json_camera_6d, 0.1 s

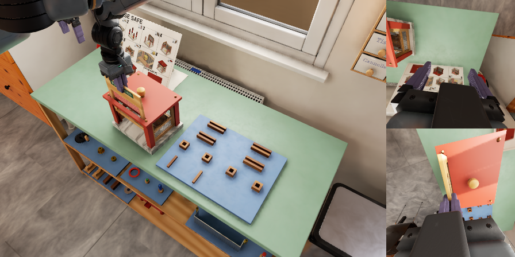R -247 -144 989, 1 62 78, 64 -61 47, 7. L -480 -378 1138, 0 62 78, -77 -51 40, 93. Base. Camera 978, 0 -62 -79
{"right": {"position": [-0.247, -0.144, 0.989], "rotation": [-0.767, -0.499, 0.404, 0.642, -0.605, 0.471], "gripper": 0.007}, "left": {"position": [-0.480, -0.378, 1.138], "rotation": [-0.643, 0.599, -0.477, -0.766, -0.506, 0.396], "gripper": 0.093}, "base": [0.000, 0.000, 0.000]}

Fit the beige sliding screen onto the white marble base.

{"right": {"position": [-0.247, -0.141, 0.992], "rotation": [-0.767, -0.496, 0.407, 0.642, -0.605, 0.472], "gripper": 0.000}, "left": {"position": [-0.480, -0.377, 1.138], "rotation": [-0.642, 0.600, -0.477, -0.766, -0.506, 0.396], "gripper": 0.093}, "base": [0.000, 0.000, 0.000]}
